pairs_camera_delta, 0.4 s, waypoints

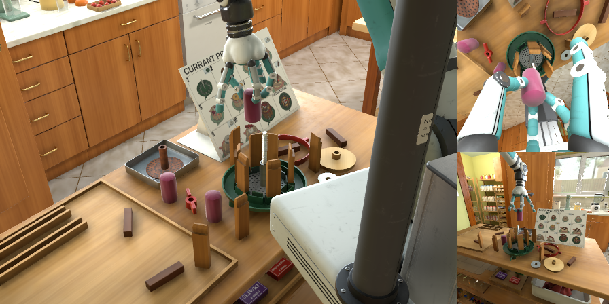R 56 -139 1190, 19 88 44, 78 14 -61, 38, tips 0 -27 146, 93 -31 143, 16 22 146, -15 22 146, -90 -29 145. Base. Camera 847, -3 -83 -56

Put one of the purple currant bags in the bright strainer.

position x=+3 y=+41 z=+28 rotation rx=-0.1 ry=+0.1 rz=-0.3 grip=-14 thumb thumb_x=+0 thumb_y=+12 thumb_z=-5 index index_x=-3 index_y=+1 index_z=+1 middle middle_x=-5 middle_y=-7 middle_z=-3 ring ring_x=+6 ring_y=-9 ring_z=-4 little little_x=-1 little_y=+0 little_z=+0 | base forward=+1 left=+0 turn_left=+0.0
